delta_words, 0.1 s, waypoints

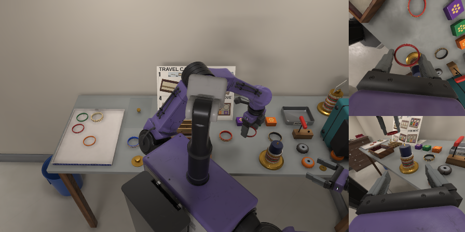R 576 981 641, -69 21 69, 71 0 71, 94. L 322 919 809, -1 100 0, 78 1 63, 67. Base. Camera 1858, -2 71 70, 100 2 0

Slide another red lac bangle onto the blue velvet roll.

R away 1 tipaway 0 L right 98 up 3 near 37 cw 11 close 1 B501500500
